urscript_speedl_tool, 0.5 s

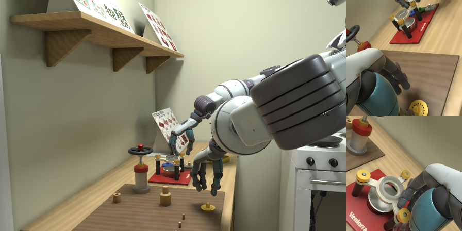R 42 342 1368, 1 100 1, -100 1 -6, 32, tips 22 32 153, 33 84 155, 9 84 154. L 118 370 963, -1 100 -1, 59 0 -81, 40, tips 21 -28 153, 34 -88 154, 9 -88 154. Base. Camera 457, 0 12 99, 100 1 0

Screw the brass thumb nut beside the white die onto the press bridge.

speedl(in_tool([-0.002, 0.000, 0.001, 0.00, 0.00, -0.97]), a=5) # right
rq_move(188) # right
set_thumb([0.000, 0.000, 0.000]) # right
set_index([0.000, 0.000, 0.000]) # right
set_middle([0.000, 0.000, 0.000]) # right
speedl(in_tool([0.000, 0.000, 0.000, 0.00, 0.00, 0.00]), a=5) # left
rq_move(170) # left
set_thumb([0.000, 0.000, 0.000]) # left
set_index([0.000, 0.000, 0.000]) # left
set_middle([0.000, 0.000, 0.000]) # left
set_base([0.000, 0.000, 0.000])
